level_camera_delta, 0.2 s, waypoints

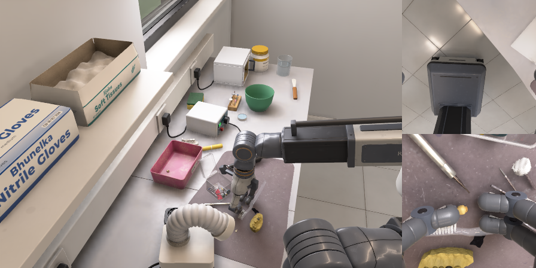R 105 850 721, 1 100 1, 58 -1 81, 16, tips 0 -17 129, 12 16 130, -12 16 130. L 124 608 232, 0 100 0, -46 0 89, 126, tips 0 75 145, 12 -74 147, -12 -74 147. Camera 856, -2 61 79, 100 3 0

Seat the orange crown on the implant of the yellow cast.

R503499505500500500499t500500500i500500501m500499500 L500500500
